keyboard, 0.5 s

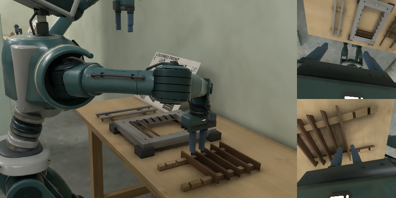R 169 459 973, 0 100 1, -88 0 -48, 27. L -103 102 1394, 0 100 0, 48 0 -88, 110. Base. Camera 1344, 0 29 96, 100 -1 0

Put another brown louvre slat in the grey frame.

R> d7 f44 s9
